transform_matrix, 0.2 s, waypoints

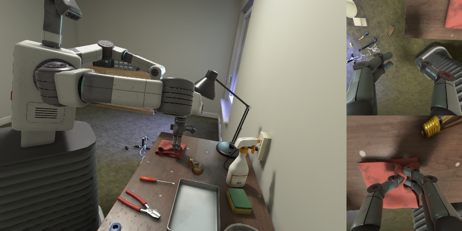R 568 -213 800, -2 -2 -100, -72 -69 3, 0, tips 0 -10 146, 12 4 147, -12 4 147. L 608 99 913, 5 -5 -100, -72 -70 0, 49, tips 0 33 145, 12 -32 146, -12 -32 146. Camera 49 -885 1297, 54 77 -35, 83 -54 9
right matrix: 0.692 -0.721 -0.020 0.568 -0.721 -0.692 -0.024 -0.213 0.003 0.031 -1.000 0.800; gripper: 0.000; thumb: 0.000 -0.010 0.146; index: 0.012 0.004 0.147; middle: -0.012 0.004 0.147
left matrix: 0.695 -0.717 0.049 0.608 -0.715 -0.697 -0.053 0.099 0.072 0.002 -0.997 0.913; gripper: 0.049; thumb: 0.000 0.033 0.145; index: 0.012 -0.032 0.146; middle: -0.012 -0.032 0.146

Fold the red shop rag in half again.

right matrix: 0.680 -0.734 0.005 0.564 -0.734 -0.680 -0.006 -0.214 0.008 0.000 -1.000 0.804; thumb: 0.000 0.020 0.128; index: 0.012 -0.019 0.134; middle: -0.012 -0.018 0.134
left matrix: 0.695 -0.717 0.049 0.608 -0.715 -0.697 -0.052 0.098 0.072 0.001 -0.997 0.913; gripper: 0.048; thumb: 0.000 0.034 0.145; index: 0.012 -0.033 0.147
